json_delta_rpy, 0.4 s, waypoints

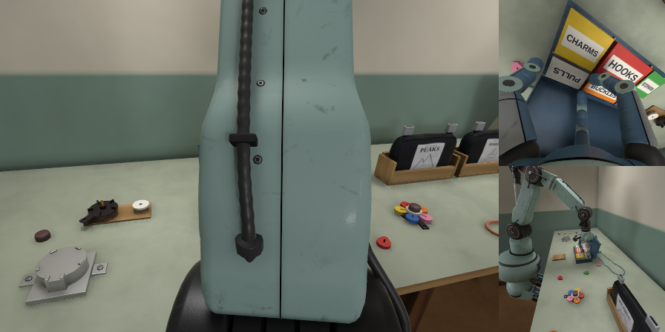R 403 -184 61, 2 6 -100, 6 100 6, 59, tips 0 -70 147, 18 11 147, -18 11 147. Base. Camera -131 60 386, 84 -31 -44, -32 -95 4

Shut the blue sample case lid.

{"arm": {"position": {"x": -8.3, "y": 5.3, "z": 40.3}, "rotation": {"roll": -0.3, "pitch": 1.3, "yaw": -5.6}, "thumb": {"thumb_x": 0.0, "thumb_y": -0.4, "thumb_z": -0.5}, "index": {"index_x": 0.1, "index_y": 0.0, "index_z": 0.1}, "middle": {"middle_x": -0.2, "middle_y": 0.0, "middle_z": 0.0}}, "base": {"forward": 0.0, "left": -0.3, "turn_left": 0.0}}
